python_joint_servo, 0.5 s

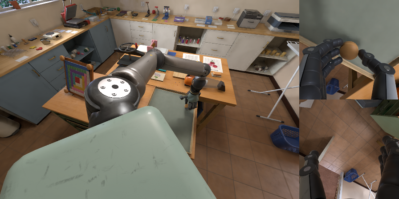R joints -3 134 20 124 -72 44 50, 389 -357 443, 0 0 -100, 0 100 0, 126, tips 0 -75 145, 23 74 147, 0 74 147, -23 74 147. L joints 72 49 -87 78 -76 -8 12, 554 352 65, -1 -3 -100, 26 96 -3, 37, tips 0 28 145, 23 -21 146, 0 -27 147, -23 -21 146. Torso joints 869. Base. Head 64 52. Camera 85 68 730, 27 55 -79, 90 -44 0
right.servo_j([-0.054, 2.345, 0.352, 2.158, -1.257, 0.762, 0.879])
right.gripper.move(0.126)
right.move_thumb(0.000, -0.075, 0.145)
right.move_index(0.023, 0.074, 0.147)
right.move_middle(0.000, 0.074, 0.147)
right.move_ring(-0.023, 0.074, 0.147)
left.servo_j([1.249, 0.855, -1.525, 1.356, -1.322, -0.131, 0.211])
left.gripper.move(0.037)
left.move_thumb(0.000, 0.028, 0.145)
left.move_index(0.023, -0.021, 0.146)
left.move_middle(0.000, -0.027, 0.147)
left.move_ring(-0.023, -0.021, 0.146)
torso.move(0.869)
base.move(0.000, 0.000, 0.000)
head.move(1.113, 0.906)

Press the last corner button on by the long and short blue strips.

right.servo_j([-0.053, 2.345, 0.353, 2.159, -1.257, 0.762, 0.881])
left.servo_j([1.249, 0.856, -1.525, 1.357, -1.322, -0.131, 0.211])
left.gripper.move(0.022)
left.move_thumb(0.000, 0.022, 0.144)
left.move_middle(0.000, -0.020, 0.145)
left.move_ring(-0.023, -0.020, 0.146)
base.move(0.000, 0.001, -0.001)
head.move(1.112, 0.906)
